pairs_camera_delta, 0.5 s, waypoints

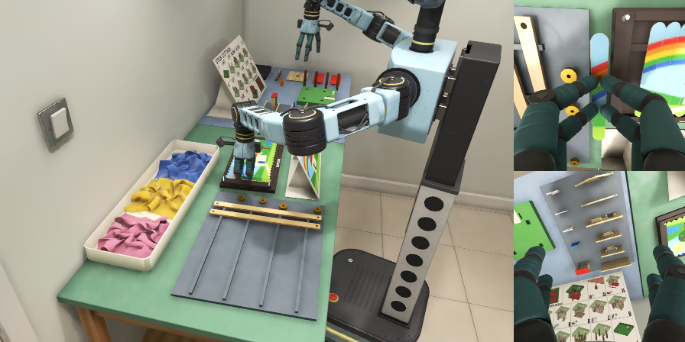R 205 -474 1575, -2 83 56, -48 48 -73, 112, tips 19 -66 131, 19 66 131, -19 66 131, -19 -66 131. L -38 12 1275, -2 84 55, 16 -54 83, 1, tips 19 8 129, 19 -9 129, -19 -9 129, -19 9 129. Base. Camera 798, 2 -83 -56

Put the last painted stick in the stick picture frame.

R: position x=+0 y=+0 z=+0 rotation rx=-0.1 ry=+0.0 rz=+0.0 | L: position x=-23 y=-21 z=+36 rotation rx=+0.4 ry=-0.8 rz=+0.2 grip=-1 thumb thumb_x=+0 thumb_y=-12 thumb_z=-5 index index_x=+0 index_y=+18 index_z=-10 middle middle_x=+0 middle_y=+19 middle_z=-10 ring ring_x=+0 ring_y=-19 ring_z=-10 | base forward=+0 left=+0 turn_left=+0.0
